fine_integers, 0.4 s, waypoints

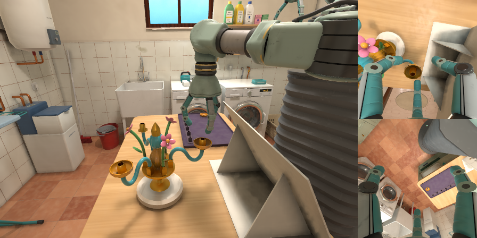R 361 -126 570, 0 0 -100, 0 100 0, 142, tips 0 -82 147, 71 41 147, -71 41 147. L 137 585 233, 1 1 -100, 23 -97 0, 69, tips 0 42 146, 37 -21 146, -37 -21 147. Base. Camera -266 885 452, 82 -44 -38, -48 -88 -2
36140,-12575,57026,-37,-31388,-7,14210,0,-8182,14668,7073,4072,14675,-7074,4072,14674,13650,58482,23308,-31153,-3684,-173,6913,0,4236,14619,3690,-2110,14630,-3715,-2130,14653,0,0,0

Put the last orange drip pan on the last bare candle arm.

36235,-12513,57023,-35,-31379,-3,14210,0,-8180,14669,7073,4070,14675,-7073,4070,14675,26969,49220,22042,-31463,-3782,-68,7087,0,4336,14619,3790,-2210,14630,-3785,-2185,14655,-1,-12,-1
